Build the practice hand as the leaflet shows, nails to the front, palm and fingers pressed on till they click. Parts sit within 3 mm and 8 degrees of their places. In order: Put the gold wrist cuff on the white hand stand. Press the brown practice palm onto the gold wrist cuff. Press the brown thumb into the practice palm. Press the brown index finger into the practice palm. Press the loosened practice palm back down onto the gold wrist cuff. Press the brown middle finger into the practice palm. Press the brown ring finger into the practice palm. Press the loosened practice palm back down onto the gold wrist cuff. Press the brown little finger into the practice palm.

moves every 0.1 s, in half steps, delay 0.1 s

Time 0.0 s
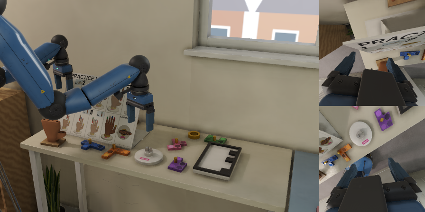C522 R482636541500600500570500428094e413601506 L385637639501600499570499429094e329603588

hold
L496502492
L491506479
L484516463500496500500
L481526448500490500500
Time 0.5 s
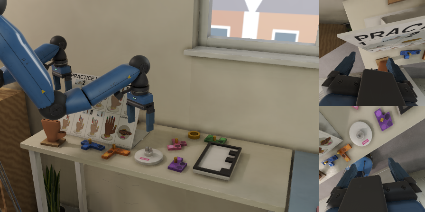C522 R482636541500600500570500429094e413601506 L384638636501600500570499429094e327604586

R498498499 L488540446500470500500
L500556456500442500460
L505556463500426500460
L504542461500418500460
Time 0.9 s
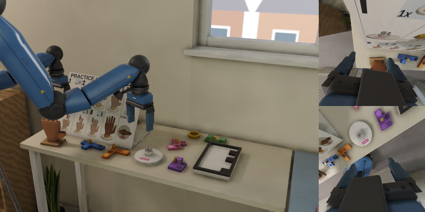C522 R481636540500600500570500428094e413601506 L382648625500600500589500455094e321607579

L498518456498416499500
L490498447498416499500
L486488442500416500469
L488488440500416500500
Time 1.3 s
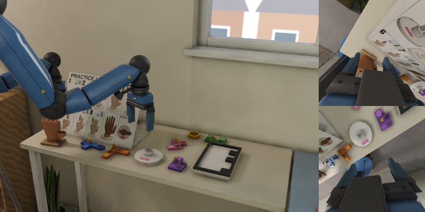C522 R482636541500600500570500429094e413601506 L381651615501600500598499518062e315608573

L488494443500416500500
L490500447500416500500
L491504451498418499500
L493510455498422499500
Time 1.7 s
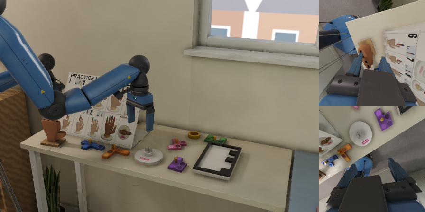C522 R482636540500600500570500429094e413601506 L378650602501600501568499574052e309609569

L494512464500436500500
L498510475500456500500
L500506487498474499500
hold
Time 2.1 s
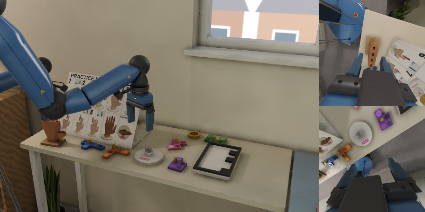C522 R481636540500600500570500429094e413601506 L377652595500600501531499595052e304609566

L500500500
hold
hold
L502506501500498500500
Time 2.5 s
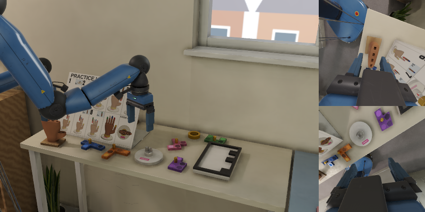C522 R482636541500600500570500429094e413601506 L377653595501600501529499596052e304609566

L507516504500496500500
L507532504500496500500
L504548501
L502548501
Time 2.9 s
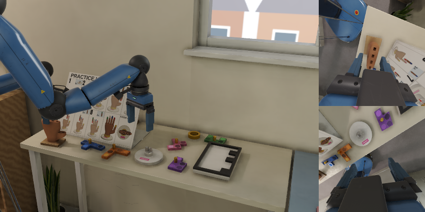C522 R482636540500600500570500429094e413601506 L378658595500600501527499596052e305609567

L502536501500500500500
L500520500
hold
L500500500
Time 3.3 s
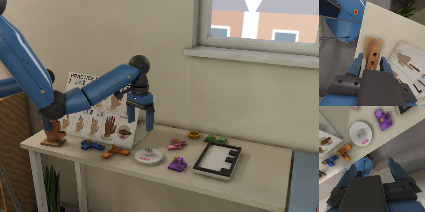C522 R482636541500600500570500429094e413601506 L378665596500600501526499596052e305609567

hold
L500500500500500500460
L500500500500500500460
L500500500500500500460
L500498500500500500460
L500498500500500500469
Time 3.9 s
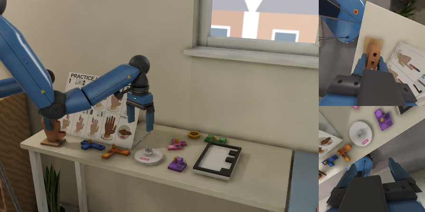C522 R482636541500600500570500429094e413601506 L379665596500600501526499596031e305609566

hold
hold
L500488500
L500472500
L490454499500498500500
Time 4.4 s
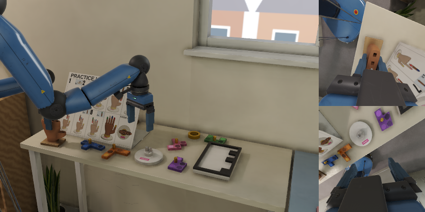C522 R482636541500600500570500429094e413601506 L379664596500600501526499596031e305609567

L474440497500496500500
L469444497500494500500
L470460498500494500500
L479478500
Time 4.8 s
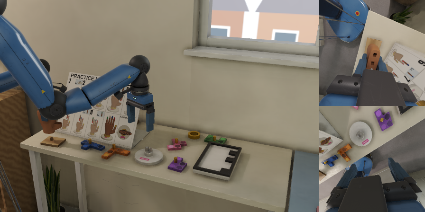C522 R482636541500600500570500429094e413601506 L374653595501600501524499597031e302609565

L490492499
hold
hold
B500499500
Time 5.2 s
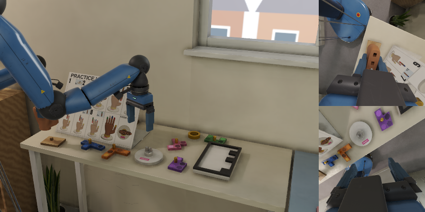C522 R482636541500600500570500429094e413601506 L371650595501600501523499597031e300609565

B501493502
B503482506
B504470510
B505460513
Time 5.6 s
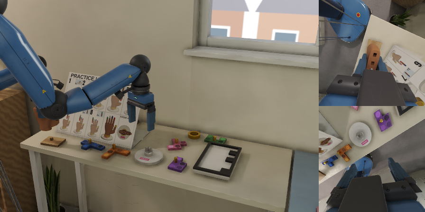C522 R483635540501600500571499429094e416601505 L373650594501600500522499598031e303609562

B507452515
B508447516
B508446517
B507449517
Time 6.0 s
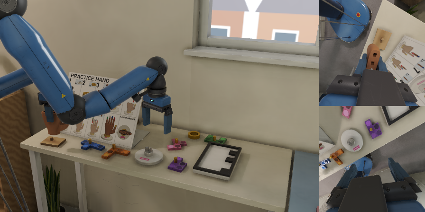C522 R500636534500600500574500432094e433601496 L387650583500600501517499598031e317609548

B507454516
B506461513
B504469510
B502480506
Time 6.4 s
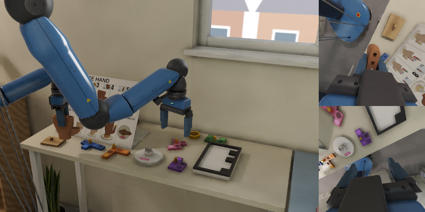C522 R516636529500600500577500436094e451601488 L401650573500600501513499599031e332609535

B501492503
B503496502
B509491503
B516484506
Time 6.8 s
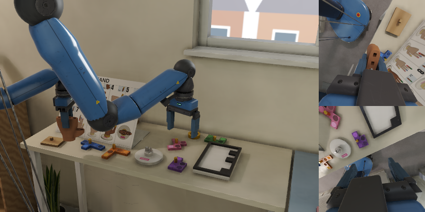C522 R520636528500600500578500437094e456601487 L404650570500600501511499599031e337609532

B521479508
B526473509
B531468511
B533466513
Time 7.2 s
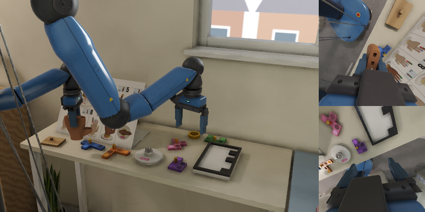C522 R531636533501600500579500439094e468601490 L414650573501600501509499600031e348609532

B534466513
B534466513
B533467513
B531469512
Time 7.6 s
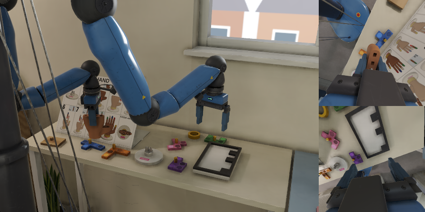C522 R551636542500600500581500442094e490601496 L433650576500600501505499600031e368609534

B528472511
B523476509
B517482507
B511489504
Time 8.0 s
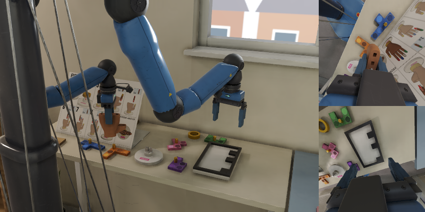C522 R567637550500600500583500445094e507601502 L448650580500600501502499600031e384609535

B505495502
hold
hold
hold
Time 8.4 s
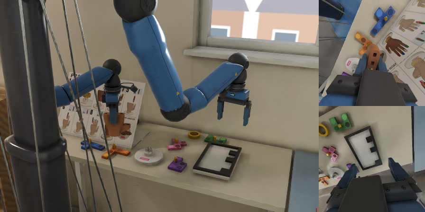C522 R570636552500600500584500446094e511601503 L451650581500600501501499600031e388609536

hold
hold
R495508514502498499500
R483514528505498496500
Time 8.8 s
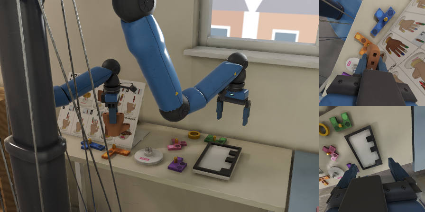C522 R570636552500600500584500446094e511601503 L451650581500600501501499600031e388609536

R471524545509496496500
R465534560512494493500
R465540572516494491500
R462546579516494491484
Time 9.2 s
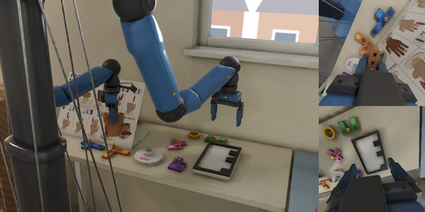C522 R565642562504600506586500448094e507602504 L451650581500600501501499600031e388609536

R458548583517494492500
R456548584518492491500
R454548585518492491500
R454548585518494491500
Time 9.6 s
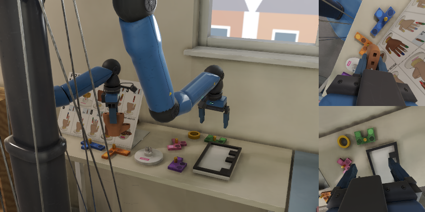C522 R556652580510598519588500453089e502603506 L451650581500600501501499600031e388609536

R456546587518494491500
R458544587518492491500
R462538579517492492500
R468530567514494495500
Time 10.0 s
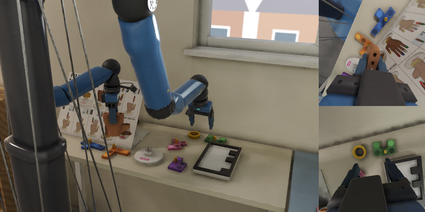C522 R546663599515594531591499457078e499602511 L451650581500600501501499600031e388609536

R476524551512496496500
R483518533510498497500
R492508516
hold
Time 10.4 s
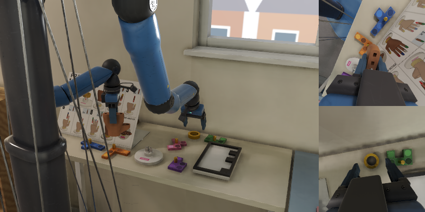C522 R541669611517590540592500460078e499600516 L451650581500600501501499600031e388609536

hold
hold
R499510506500498500500
R497524510
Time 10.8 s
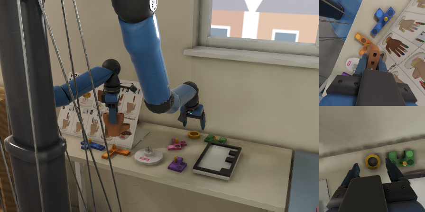C522 R541670612517590540592500461078e499600516 L451650581500600501501499600031e388609536

R499538508
R501550502
R502544499
R499528498
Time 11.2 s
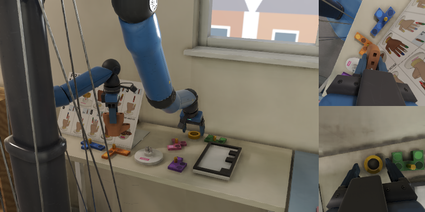C522 R540679613517590540592500461078e500597521 L451650581500600501501499600031e388609536

R500512500
R500502500
hold
hold
hold
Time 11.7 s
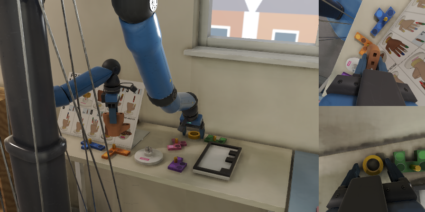C522 R540682613517590541592500461078e501596522 L451650581500600501501499600031e388609536

hold
R500500500500500500460
R499500498500500500460
R499498498500500500460
R500498500500500500460
R500500500500500500460
R500500500500500500490
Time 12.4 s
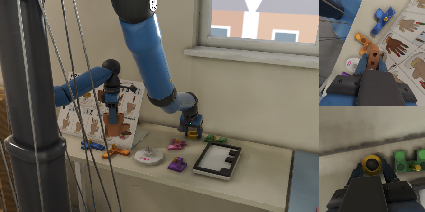C522 R540682613517590540592500461056e501596522 L451650581500600501501499600031e388609536

R500490500500500500490
R500476500500500500490
R496460495
R487446487
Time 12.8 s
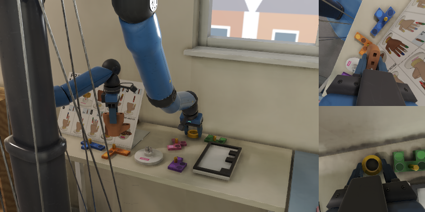C522 R540679613517590540592500461056e501597521 L451650581500600501501499600031e388609536

R469450469
R446466446
R429480431
R422486424
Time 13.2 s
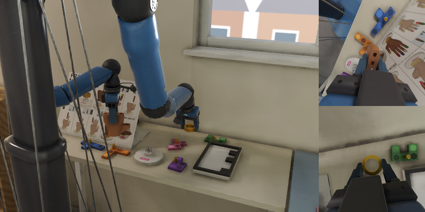C522 R534669606517590540592500461056e494603509 L451650581500600501501499600031e388609536

R418488422
R417490420
R418490419
R420488418
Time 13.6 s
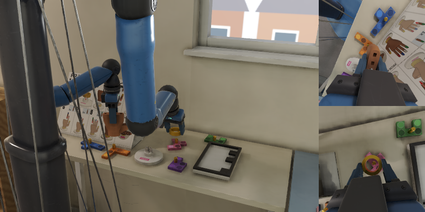C522 R516666589518590541592500461056e485609488 L451650581500600501501499600031e388609536

R420488418500502500500
R419490421
R425492429
R439494441
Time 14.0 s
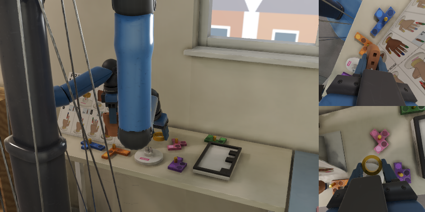C522 R498663571518590540592499460056e482608468 L451650581500600501501499600031e388609536

R460504458
R479518479
R491520492
R496510498
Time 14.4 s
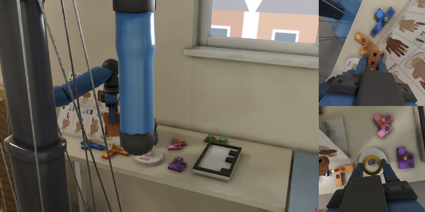C522 R488664562518590540592499460056e484606459 L451650581500600501501499600031e388609536

hold
R500500500
hold
hold
hold
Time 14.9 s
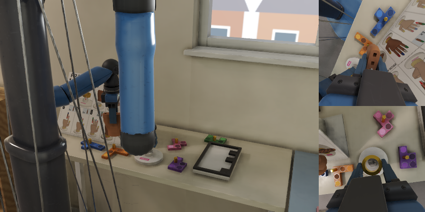C522 R488666562518590540592500460056e484606459 L451650581500600501501499600031e388609536

hold
R500508500
R500516500
R501520502
R501518502
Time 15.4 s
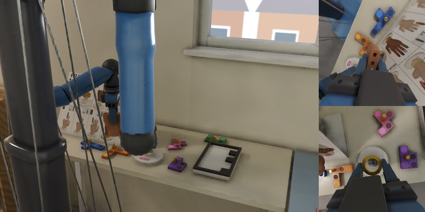C522 R488668562518590540592500460056e484606459 L451650581500600501501499600031e388609536

R502518503
R502516503
R501514502501500502500
R500510500
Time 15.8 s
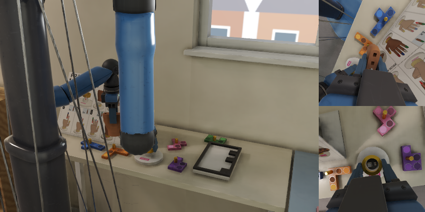C522 R488672562518590540592500460056e484607460 L451650581500600501501499600031e388609536

R499510498
R499508498
hold
hold
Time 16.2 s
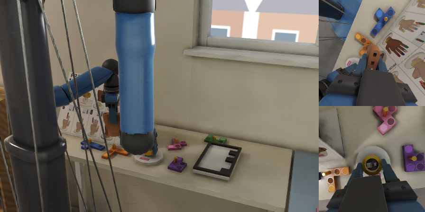C522 R488674562517590541592501460056e484607460 L451650581500600501501499600031e388609536

hold
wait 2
R500506500
R500512500
R500514500
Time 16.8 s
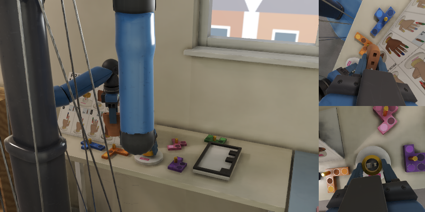C522 R488675563517590541592501460056e484607460 L451650581500600501501499600031e388609536

R500510500
R500506500
hold
hold
